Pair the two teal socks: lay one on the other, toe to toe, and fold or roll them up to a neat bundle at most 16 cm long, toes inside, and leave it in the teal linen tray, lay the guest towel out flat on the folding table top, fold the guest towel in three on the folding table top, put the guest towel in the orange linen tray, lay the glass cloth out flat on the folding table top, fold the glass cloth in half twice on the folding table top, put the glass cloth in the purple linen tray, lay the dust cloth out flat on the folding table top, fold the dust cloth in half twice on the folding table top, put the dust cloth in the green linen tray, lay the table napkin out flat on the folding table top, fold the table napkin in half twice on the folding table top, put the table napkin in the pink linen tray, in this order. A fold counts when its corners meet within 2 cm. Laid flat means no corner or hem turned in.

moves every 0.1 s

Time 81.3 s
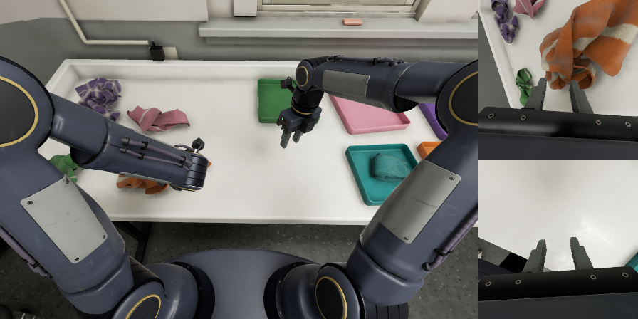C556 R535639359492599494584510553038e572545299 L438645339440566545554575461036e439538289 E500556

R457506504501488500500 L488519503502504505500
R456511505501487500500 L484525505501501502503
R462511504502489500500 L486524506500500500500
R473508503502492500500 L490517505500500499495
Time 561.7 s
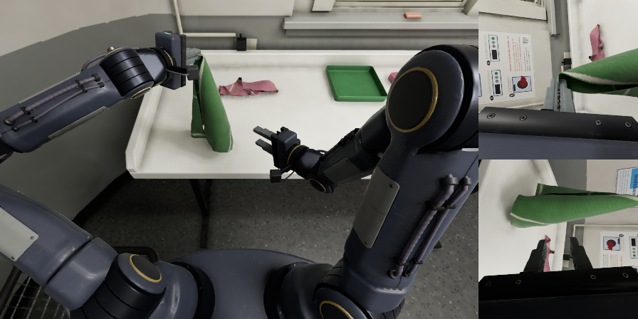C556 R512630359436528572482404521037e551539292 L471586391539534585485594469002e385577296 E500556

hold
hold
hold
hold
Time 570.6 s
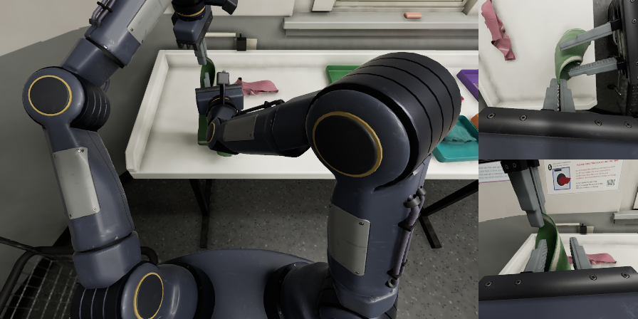C556 R482598386483507598598500517036e529539286 L475591389505598517474518405002e430566322 E500556

R501499499
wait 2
R502502499500500501492 L501499498499500500500
R504505500499499501500 L501498498e503496498
R505511500499498500500 L501497498501500500500
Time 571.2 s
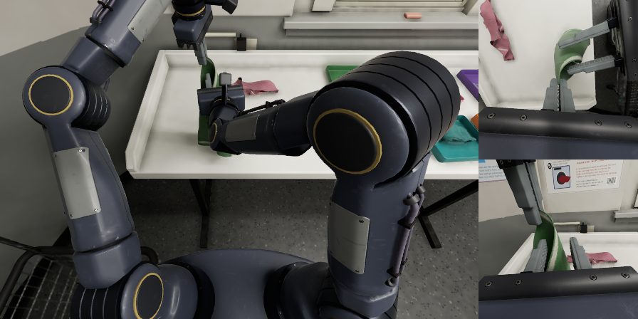C556 R483600386482507598598501518036e530539287 L475590389505599516475517405002e430566322 E500556

R505515500500497500500 L501496498503500499500
R504519499500497500500 L500495499505500499500
R503520499499497500492 L500494499505500498500
R503520497499498500500 L501494498505500498500
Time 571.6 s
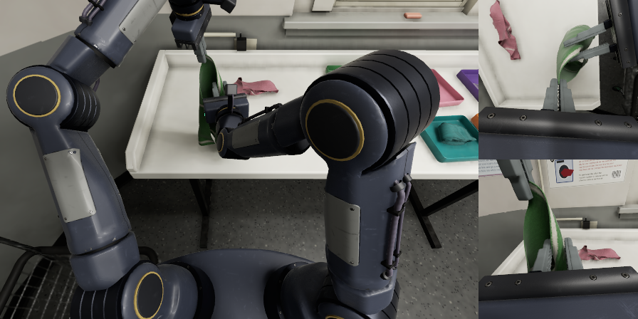C556 R485608386478508597598501522020e529541291 L475589388507597523475524406002e427564319 E500556

R503520497499498500492 L501494498505500498500
R502519498499497500500 L501494499506500499500
R503520498499497500497 L501493499506500499500
R503519497499498500500 L501493499505500499500
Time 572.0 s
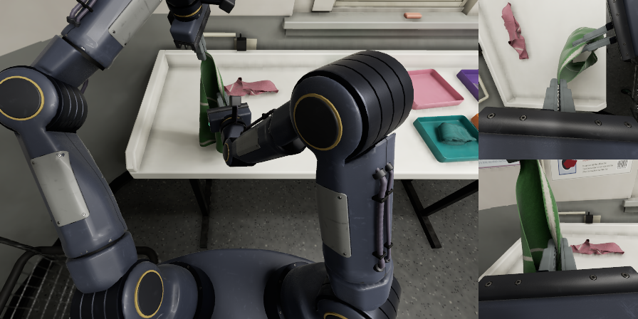C556 R485615385475509596597501525007e527544296 L475587388508595530475531408002e424562317 E500556

R503518497499498500503 L500492498505500498500
R502515497499498499500 L501494498504500498500
R502510498 L500495499503500499500
R501505498500499500500 L501497499
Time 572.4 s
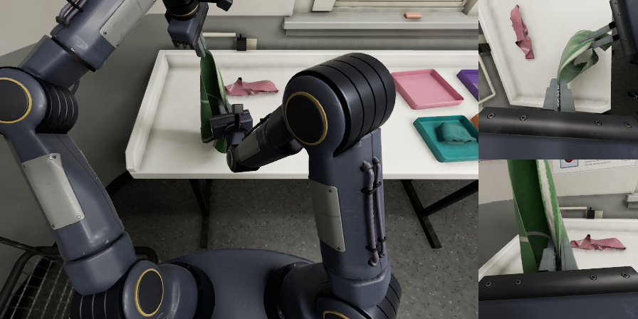C556 R486622385473511596596500527009e526546299 L475584389510593535476536410002e421561315 E500556

L501498499501500500500
hold
hold
hold
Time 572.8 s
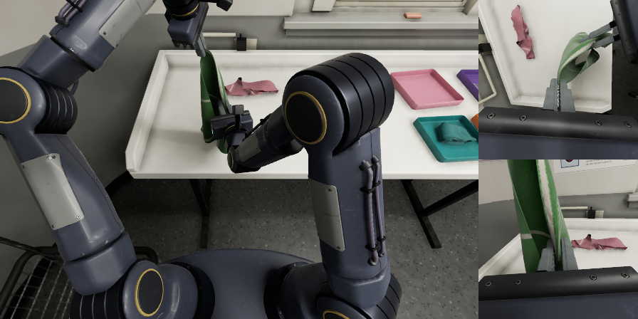C556 R486622385472511595596501528010e526547300 L475584389510593535476537410002e421561314 E500556

hold
hold
hold
R501498499 L502499498
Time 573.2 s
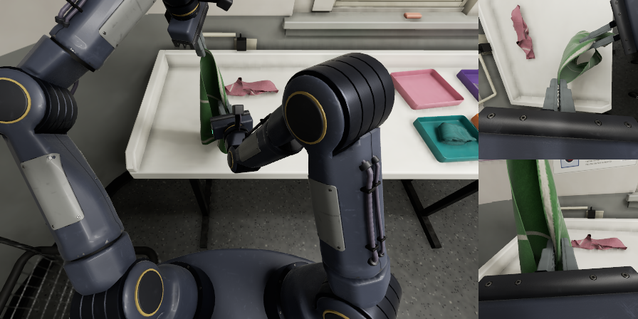C556 R486622385472511595596501528010e526547300 L475584389510593535476537410002e421561314 E500556

hold
hold
hold
hold
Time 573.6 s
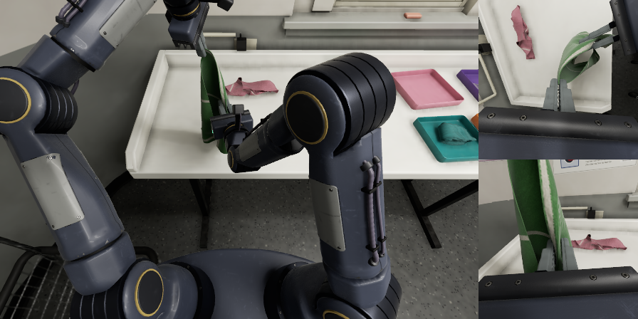C556 R486622385472511595596501528010e526547300 L476584388510593535476537410002e421561314 E500556

hold
hold
hold
hold
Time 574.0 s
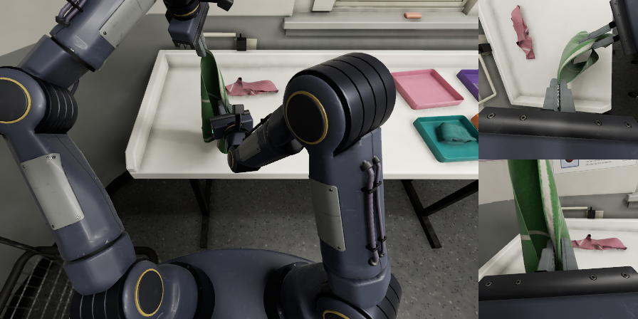C556 R486622385472511595596501528010e526547300 L475584388510593535476537410002e421561314 E500556

R501499499
hold
hold
hold
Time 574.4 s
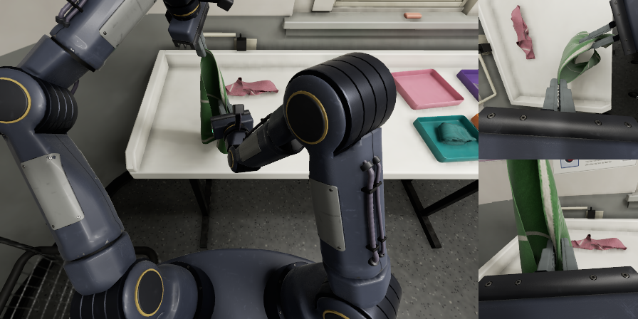C556 R486622385472511595596501528010e526546300 L475584388510593535476537410002e421561314 E500556

hold
hold
hold
hold
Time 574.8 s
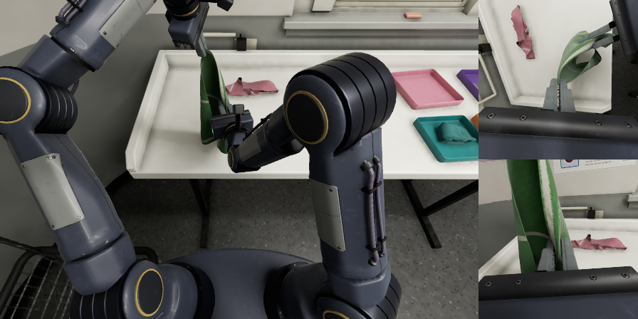C556 R486622385472511595596501528010e526546300 L475584388510593535476537410002e421561314 E500556

hold
hold
hold
hold
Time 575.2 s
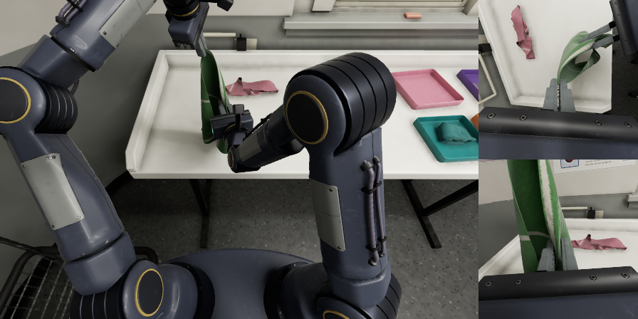C556 R486622385472511595596501528010e526546300 L475584388510593535476537410002e421561314 E500556

hold
hold
hold
hold
R500498499500501500511 L501499499500496500500
